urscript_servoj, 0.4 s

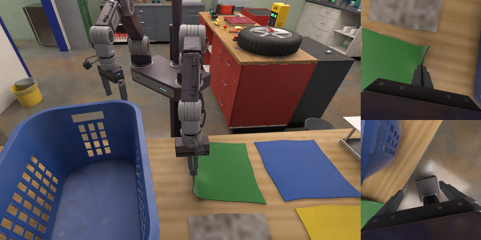R joints -34 29 83 0 67 34, 405 46 1108, 0 0 -100, 0 -100 0, 110. L joints 38 46 85 -7 43 8, 416 494 978, 2 13 -99, 66 -75 -8, 3. Torso joints 737. Camera 779 731 1570, -60 -50 -63, -65 76 1
servoj([-0.5931, 0.5134, 1.4541, -0.0002, 1.1748, 0.5928]) # right
rq_move(0) # right
servoj([0.6622, 0.8042, 1.4816, -0.1273, 0.7582, 0.1449]) # left
rq_move(248) # left
set_torso([0.737])

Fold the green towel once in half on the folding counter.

servoj([0.7609, 0.7317, 1.3760, -0.1693, 0.9866, 0.1301]) # left
rq_move(255) # left
